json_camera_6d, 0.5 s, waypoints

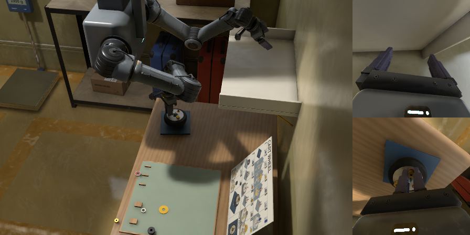R -38 -30 2026, 2 73 69, -47 -60 65, 16. L 441 -383 1841, 66 32 68, -5 -88 47, 94. Base. Camera 1459, -2 -73 -69
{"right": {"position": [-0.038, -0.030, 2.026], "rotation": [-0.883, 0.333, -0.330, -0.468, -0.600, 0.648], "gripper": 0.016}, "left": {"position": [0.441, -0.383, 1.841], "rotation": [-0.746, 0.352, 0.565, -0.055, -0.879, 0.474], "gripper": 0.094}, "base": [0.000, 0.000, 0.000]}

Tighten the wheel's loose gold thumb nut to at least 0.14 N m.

{"right": {"position": [-0.038, -0.043, 2.015], "rotation": [-0.867, 0.352, -0.353, -0.498, -0.588, 0.637], "gripper": 0.031}, "left": {"position": [0.441, -0.383, 1.842], "rotation": [-0.747, 0.351, 0.565, -0.055, -0.879, 0.474], "gripper": 0.094}, "base": [0.000, 0.000, 0.000]}
